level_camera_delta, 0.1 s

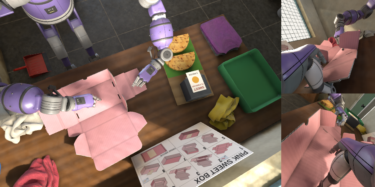R -199 813 173, 0 100 0, 94 0 33, 70, tips 15 -12 123, 15 104 124, 6 44 74, -10 40 66. L 37 821 291, -50 80 -33, 41 55 72, 29, tips 16 -17 107, 16 -77 108, 7 -44 74, -10 -40 67. Base. Camera 843, 8 96 27, 100 -8 0

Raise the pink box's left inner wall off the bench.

R499518502501500500501t501500500i500502499m500500500r500500500 L498503499499500501500t499503498i500499500m500500500r500500499 B500500500
